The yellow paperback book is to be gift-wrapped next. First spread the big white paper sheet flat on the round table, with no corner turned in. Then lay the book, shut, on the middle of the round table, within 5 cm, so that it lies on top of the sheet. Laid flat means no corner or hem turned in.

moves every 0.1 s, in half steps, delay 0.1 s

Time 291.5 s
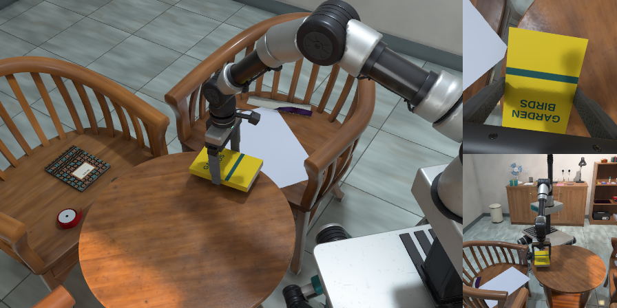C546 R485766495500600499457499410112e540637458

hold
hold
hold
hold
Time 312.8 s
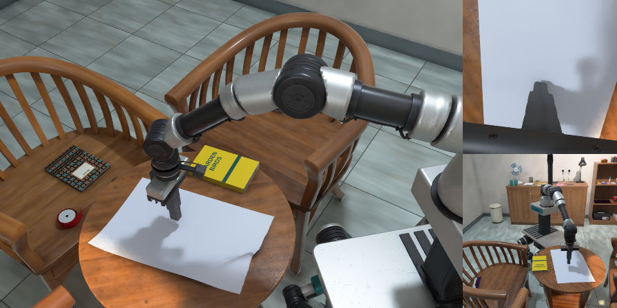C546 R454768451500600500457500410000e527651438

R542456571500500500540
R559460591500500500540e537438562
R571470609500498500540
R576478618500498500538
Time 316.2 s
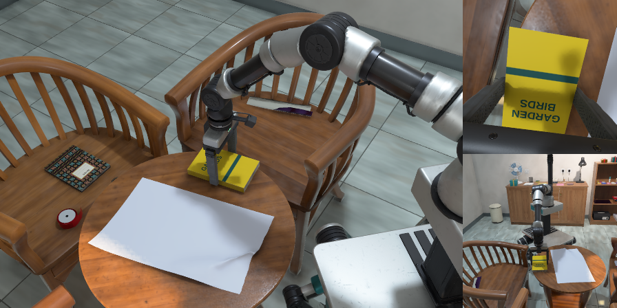C546 R484771499500600500458500409112e543643466

R500452500
hold
R500488500
hold
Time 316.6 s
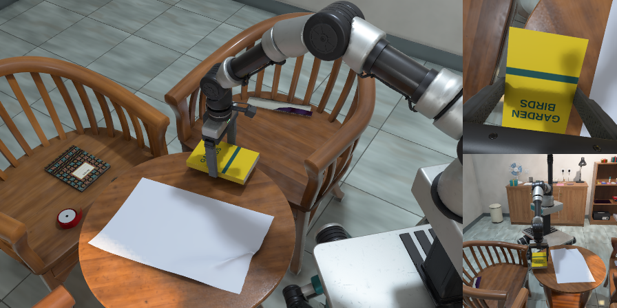C546 R484764499500600500458500409112e544639466

hold
hold
R491498478
R477498453
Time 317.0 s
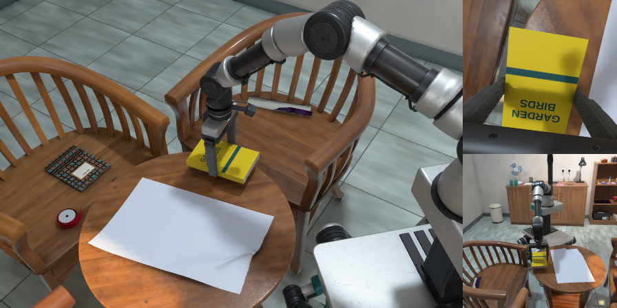C546 R484764499500600500458500409112e544638466

R462500420
R454500400
R446500386500502500500
R445498380e465496439
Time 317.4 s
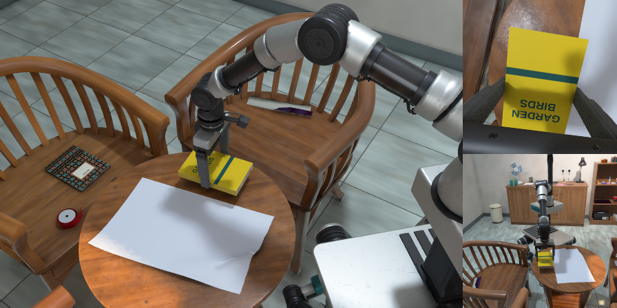C546 R476764484500600500458500409112e539637457

R443498376e465502439
R443498376
R443498376
R445502380
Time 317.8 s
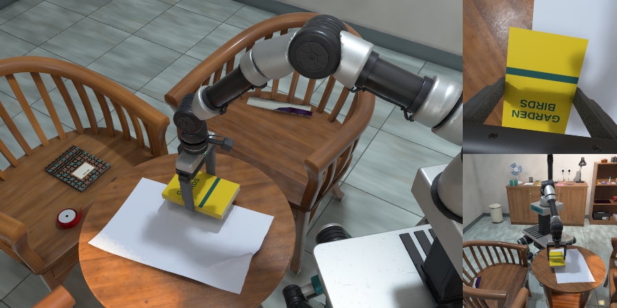C546 R468764466500600500458500409112e535637450

R455514397
R464524419
R478522450
hold
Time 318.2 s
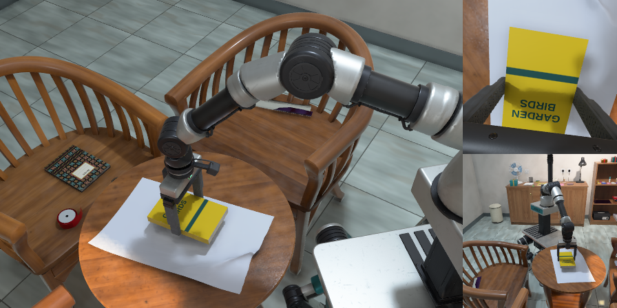C546 R461766450500600500458500409112e530641440

hold
hold
hold
R500498500500502500500
hold
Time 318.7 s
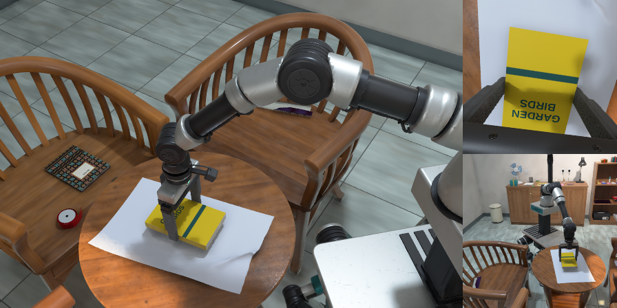C546 R460768448500600500458500409112e529642438

hold
hold
R500510500
R500524500
R500534500
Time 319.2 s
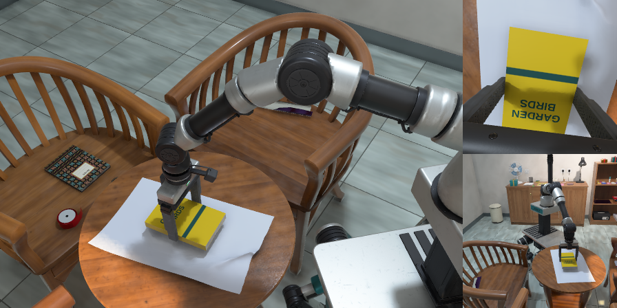C546 R460768448500600500457500410112e529643438

R500536500500500500516
hold
R500512500
hold
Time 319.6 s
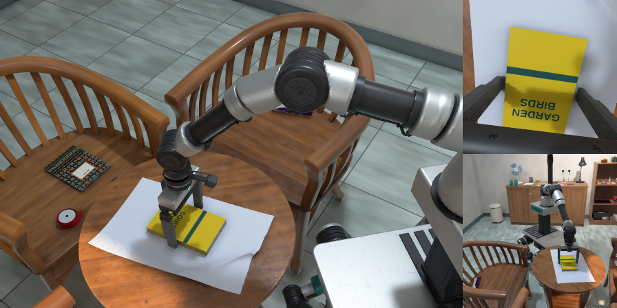C546 R460773448500600500457500410128e528647438

hold
hold
hold
R501478502
R501452502
